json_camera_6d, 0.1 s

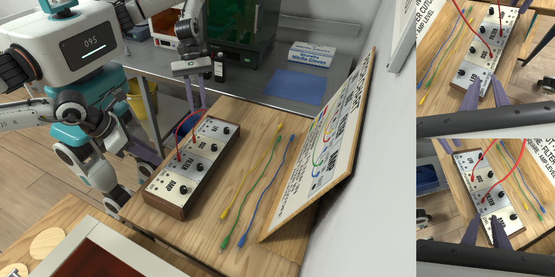R -153 52 723, 55 46 70, 48 52 -71, 28. L -32 -102 874, 15 96 23, -99 14 8, 28. Base. Camera 657, -4 -72 -69
{"right": {"position": [-0.153, 0.052, 0.723], "rotation": [0.690, -0.721, -0.064, 0.476, 0.518, -0.710], "gripper": 0.028}, "left": {"position": [-0.032, -0.102, 0.874], "rotation": [-0.042, 0.240, -0.970, -0.988, 0.136, 0.076], "gripper": 0.028}, "base": [0.000, 0.000, 0.000]}

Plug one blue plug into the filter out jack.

{"right": {"position": [-0.157, 0.057, 0.713], "rotation": [0.704, -0.708, 0.055, 0.540, 0.483, -0.690], "gripper": 0.028}, "left": {"position": [-0.022, -0.115, 0.882], "rotation": [-0.098, 0.348, -0.932, -0.986, 0.094, 0.139], "gripper": 0.028}, "base": [0.000, 0.000, 0.000]}
